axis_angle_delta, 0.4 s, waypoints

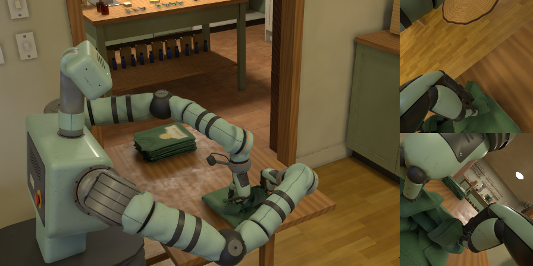R 586 -127 81, 2 40 -92, 4 92 40, 0, tips 10 33 104, 18 39 104, 4 42 105. L 475 -123 82, -8 52 -85, -13 84 53, 0, tips 12 -27 105, 18 -39 104, 3 -40 106. Base. Camera -127 -1112 903, 40 79 -45, 88 -47 -5

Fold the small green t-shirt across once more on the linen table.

right position: 0.1 -0.7 -2.9; rotation: 0.92 -0.03 0.39 1.8; thumb: 0.8 3.7 -2.2; index: -0.4 -2.4 -1.5; middle: 0.0 -1.3 -0.8
left position: 0.0 -0.8 -2.9; rotation: 0.99 0.13 0.01 4.1; gripper: 0.0; thumb: 0.7 -4.2 -2.4; index: -0.4 2.3 -1.6; middle: 0.2 1.5 -0.9
base: 0.0 0.0 0.0
